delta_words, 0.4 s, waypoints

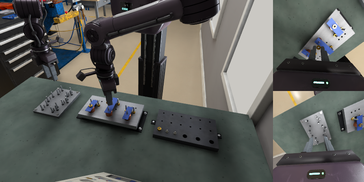R -387 411 638, 0 100 0, 84 0 -55, 38. L -113 453 518, 0 100 0, -36 0 93, 16. Base. Camera 571, 0 61 79, 100 0 0

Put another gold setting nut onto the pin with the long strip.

R right 0 tipaway 0 L left 3 down 12 tipaway 0 close 6 B500500500
